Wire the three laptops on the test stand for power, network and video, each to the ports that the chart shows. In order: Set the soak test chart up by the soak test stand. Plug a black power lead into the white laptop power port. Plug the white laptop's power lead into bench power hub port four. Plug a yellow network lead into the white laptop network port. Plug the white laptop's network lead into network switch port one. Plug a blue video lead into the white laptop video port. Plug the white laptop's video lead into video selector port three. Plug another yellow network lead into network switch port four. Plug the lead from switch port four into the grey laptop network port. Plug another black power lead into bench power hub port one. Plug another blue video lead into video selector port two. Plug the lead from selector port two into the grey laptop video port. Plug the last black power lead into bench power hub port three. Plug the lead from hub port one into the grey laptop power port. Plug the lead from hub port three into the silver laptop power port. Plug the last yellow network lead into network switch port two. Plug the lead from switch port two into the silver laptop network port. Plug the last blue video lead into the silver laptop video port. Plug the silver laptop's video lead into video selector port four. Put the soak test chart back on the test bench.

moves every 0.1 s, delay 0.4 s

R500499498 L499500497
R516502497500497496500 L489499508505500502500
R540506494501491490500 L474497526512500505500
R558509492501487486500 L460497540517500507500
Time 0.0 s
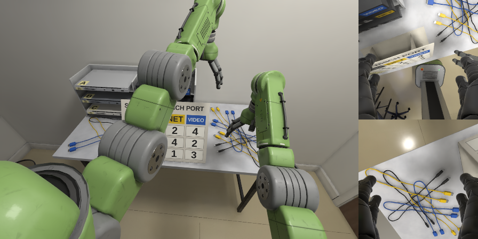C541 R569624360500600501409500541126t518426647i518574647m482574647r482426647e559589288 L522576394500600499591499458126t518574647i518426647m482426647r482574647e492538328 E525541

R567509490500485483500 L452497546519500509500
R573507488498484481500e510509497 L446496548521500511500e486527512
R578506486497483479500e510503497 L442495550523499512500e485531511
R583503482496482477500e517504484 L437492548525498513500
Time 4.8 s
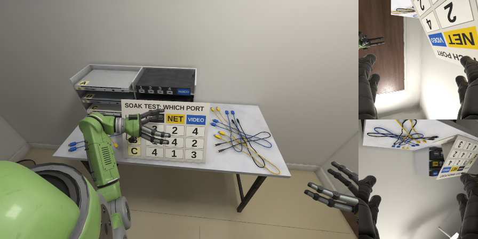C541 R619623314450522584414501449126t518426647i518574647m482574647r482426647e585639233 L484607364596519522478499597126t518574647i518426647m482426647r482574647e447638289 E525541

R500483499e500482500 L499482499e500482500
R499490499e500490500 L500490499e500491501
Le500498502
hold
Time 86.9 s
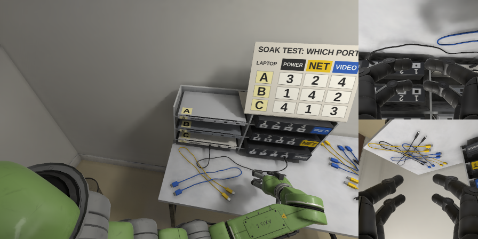C541 R665604279553566554428501570045t518470646i518531646m482531646r482469647e591625232 L588654334509567574401500513016t519516630i518484631m482484630r482516631e508631271 E525541

hold
L498500501500504500500t500503500i500497500m500497500r500504500
L495500502499509501500t500509501i500491500m500491501r500509500
L491500504498516502500t500514500i500486500m500486500r500514500
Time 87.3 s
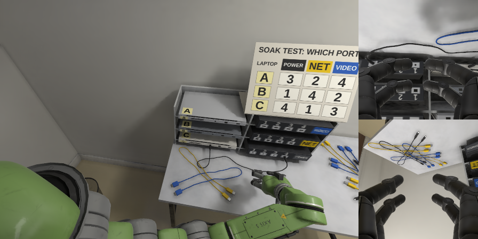C541 R665603279553566554428501569045t518470646i518531646m482531646r482469647e592625232 L588653334510567574401500513016t519516630i518484631m482484630r482516631e509632271 E525541

L489500506498523502500t500515504i500483505m500483505r500517505
L488500507498527502500t500513510i500486511m500486511r500514511
L488500507499528503500t500517515i500483514m500483514r500517514
L487500506499529503500t500517511i500482510m500482510r500518510
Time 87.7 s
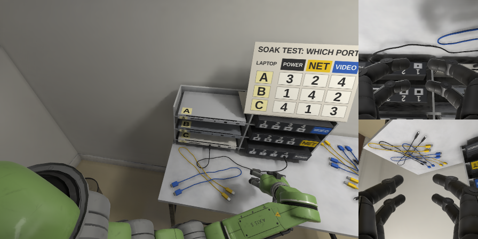C541 R665604279553566554428501569045t518470646i518531646m482531646r482469647e591625232 L587654335514567573402499519023t519520631i518481631m482481631r482520631e505633271 E525541

L486501506499530503500t500517505i500481505m500481505r500518505
L486500506499530504500t499516501i500482501m500482501r500518501
L486501506500530504500t499518499i500483500m500483500r500517500
L486501506500530504500t500517500i500484500m500484500r500516500
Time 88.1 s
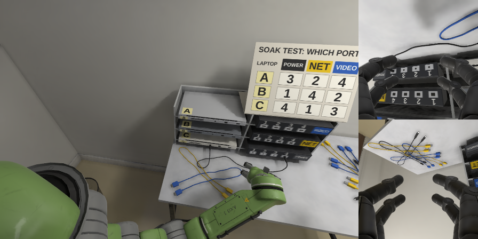C541 R665603279553566554428501569045t518470646i518531646m482531646r482469647e592625232 L584654337539571559419496558071t519544644i518457644m482457644r482544644e494639273 E525541

L485501506500529504500t500511500
L485501505501529503500t500505500i500496500
L485501505501530503500
L485501505502530504500t500499500
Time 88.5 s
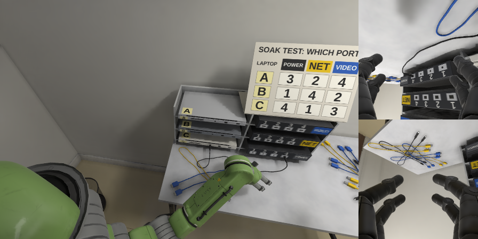C541 R665603279553566554428501569045t518470646i518531646m482531646r482469647e592625232 L580655339555573540447494585111t518563647i518436647m482436647r482564647e485641276 E525541

L485500505502529503500
L484501504502529503500
L483501504502529503500
L484500504503528502500
